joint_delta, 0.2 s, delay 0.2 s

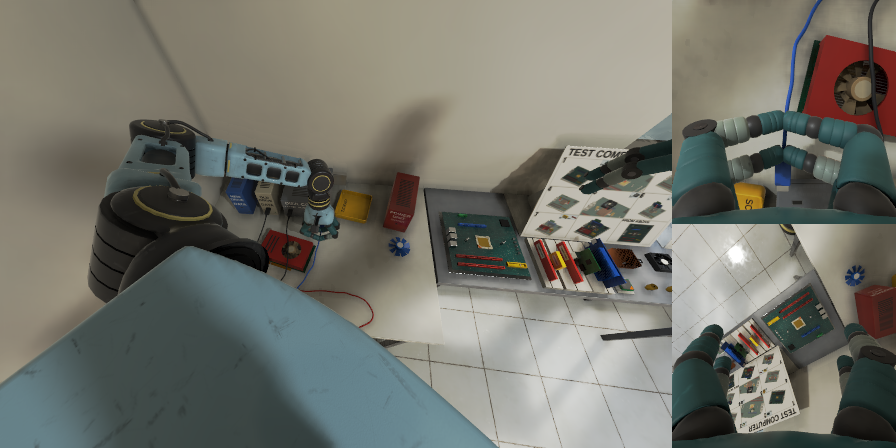R joints 94 27 -66 69 -96 115 131, 553 -173 426, 0 0 -100, 0 100 0, 112, tips 19 -66 131, 19 66 131, -19 66 131, -19 -66 131. L joints 45 72 -78 108 82 -70 -22, 332 301 65, -22 -15 -96, -55 83 0, 0, tips 19 5 107, 19 -5 108, -19 -7 108, -19 6 108. Torso joints 803. Base. Head 40 58. Camera 106 46 689, 40 34 -85, 64 -77 0

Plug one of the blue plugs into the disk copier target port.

R500500500501500500501500 L493495504438520511457500t500490491i500516484m500516485r500484485 B500500500
